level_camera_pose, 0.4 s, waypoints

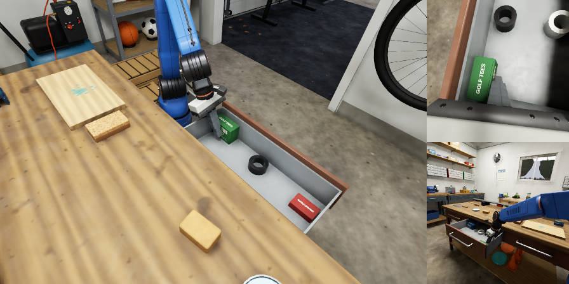R 46 659 666, 31 94 -14, -71 13 -70, 0. Camera 691, 3 73 68, 100 -4 0
R511665417531594486429513430000

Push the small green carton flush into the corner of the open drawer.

R511663416531594486429513430000
